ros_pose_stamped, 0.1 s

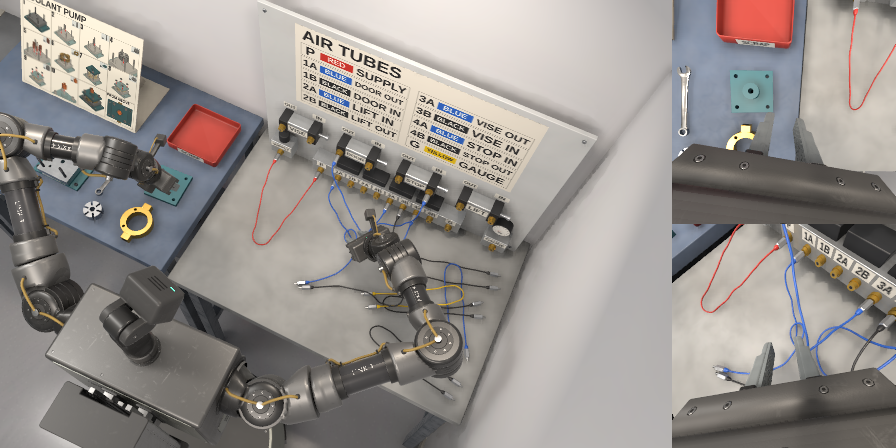R 588 -265 122, 36 51 -78, 82 -57 1, 28. L 495 239 201, 34 -7 -94, -20 -98 0, 28. Base. Camera -132 -440 1692, 42 14 -90, 40 -92 5
right_pose: {position: {x: 0.5885, y: -0.2650, z: 0.1219}, orientation: {x: -0.835, y: -0.441, z: -0.293, w: 0.151}}
right_gripper: {position: 0.0284}
left_pose: {position: {x: 0.4951, y: 0.2389, z: 0.2012}, orientation: {x: 0.979, y: -0.100, z: 0.175, w: 0.016}}
left_gripper: {position: 0.0279}
base: {forward: 0.0000, left: 0.0000, turn_left: 0.000}

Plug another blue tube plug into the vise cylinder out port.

right_pose: {position: {x: 0.5635, y: -0.2532, z: 0.1084}, orientation: {x: -0.769, y: -0.548, z: -0.265, w: 0.193}}
left_pose: {position: {x: 0.4954, y: 0.2390, z: 0.2011}, orientation: {x: 0.979, y: -0.100, z: 0.175, w: 0.016}}
base: {forward: 0.0002, left: 0.0000, turn_left: 0.000}
